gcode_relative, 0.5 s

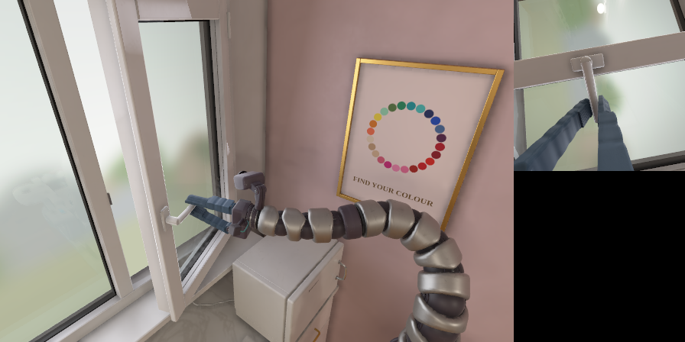R 673 205 1627, 93 37 5, -5 -2 100, 16. Camera 59 635 2105, 57 -68 -46, -76 -65 0

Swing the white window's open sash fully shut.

G91 G1 X71.8 Y28.0 Z0.2 A0.3 B-0.1 C-11.1 S0.0
